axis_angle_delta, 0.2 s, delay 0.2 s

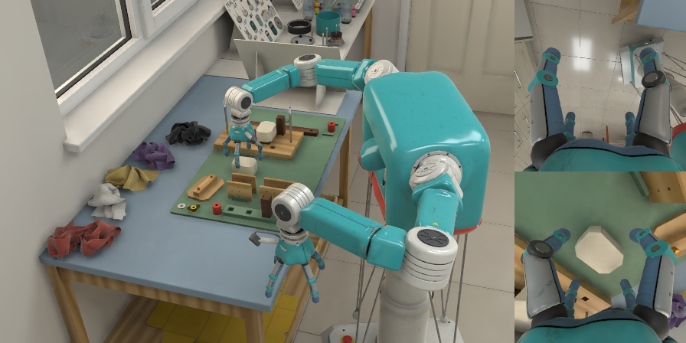R 491 -353 73, 0 0 -100, 94 -34 0, 104, tips 0 -59 123, 58 0 123, 0 58 123, -59 0 123. L 384 397 219, 0 0 -100, 51 -86 0, 126, tips 0 73 123, 73 0 123, 0 -73 123, -73 0 123. Base. Camera 460 1419 1224, -1 -82 -57, -100 5 -6

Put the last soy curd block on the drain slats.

right position: 0.0 -0.1 -0.1; gripper: 10.4; index: 0.0 0.0 0.0; middle: 0.0 0.0 0.0; ring: -0.6 0.0 -0.1
left position: 0.0 0.0 0.0
base: 0.0 0.0 0.0
